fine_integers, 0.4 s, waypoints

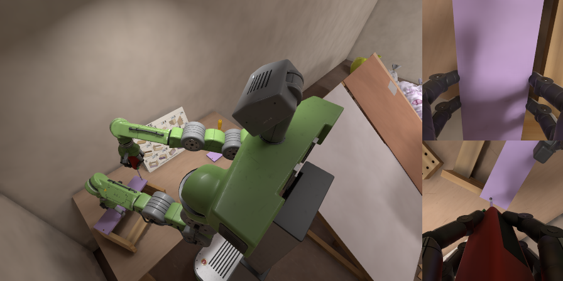R 599 161 321, 3 0 -100, 69 73 2, 19, tips 21 -16 145, 18 19 146, -18 16 145, -18 -16 145. L 554 346 155, 1 -2 -100, -95 -31 -1, 78, tips 19 49 147, 18 -45 147, -18 -45 146, -18 49 146. Base. Camera -69 385 1158, 42 -53 -74, -76 -65 3
59927,16146,32055,11495,28882,148,1890,2063,-1640,14482,1842,1850,14599,-1842,1562,14501,-1842,-1642,14527,55370,34591,15486,25401,-18383,356,7808,1877,4894,14673,1842,-4514,14651,-1842,-4543,14649,-1842,4855,14633,0,0,0

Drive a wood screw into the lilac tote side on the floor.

59825,15950,30989,11495,28885,148,400,1675,1577,12661,2042,-3150,11096,-1642,-3137,10701,-1642,3164,10822,55289,34621,15274,25396,-18385,383,6361,1869,1645,14119,1842,516,13046,-1842,472,13065,-1842,-495,13066,-7,-3,-2
